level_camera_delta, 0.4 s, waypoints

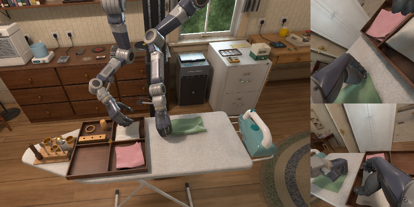R -157 654 696, 76 64 8, 8 3 -100, 62, tips 15 8 124, 21 85 125, 4 85 125, -13 86 122, -27 88 109. L 3 753 653, 14 99 2, -3 -1 100, 0, tips 14 -37 125, 20 -50 126, 4 -49 126, -13 -47 122, -27 -49 109. Base. Camera 1649, -3 64 77, 100 5 0

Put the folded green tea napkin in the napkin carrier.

R500500500500500500499t500500500i500500500m500500500r500500500l500499500 L529385542486502553500t502479492i500512495m500506497r500500500l500499500 B500500500
